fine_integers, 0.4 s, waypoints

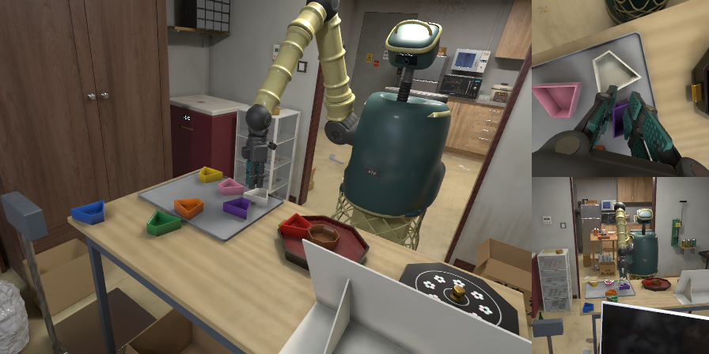R 604 -280 103, 0 1 -100, 49 87 1, 22. Camera 1378 352 565, -73 -55 -40, -63 77 9
60382,-27957,10263,-7909,-30346,-205,2200

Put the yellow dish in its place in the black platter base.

57257,-42676,10176,-14519,-27842,-2,2200
